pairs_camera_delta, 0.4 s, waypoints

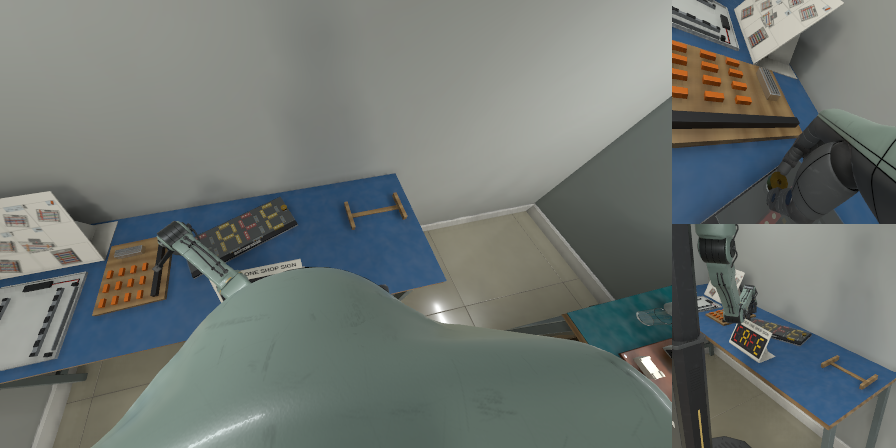R -586 112 874, -1 51 86, -86 -44 25, 10, tips 20 36 149, 21 76 150, 8 54 83, -13 51 75. Base. Camera 863, 0 -51 -86

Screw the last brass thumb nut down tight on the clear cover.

position x=+0 y=+0 z=-1 grip=+7 thumb thumb_x=-7 thumb_y=-4 thumb_z=-1 index index_x=+6 index_y=+4 index_z=-1 middle middle_x=+0 middle_y=+0 middle_z=+0 ring ring_x=+0 ring_y=+0 ring_z=-1 | base forward=+0 left=+0 turn_left=+0.0
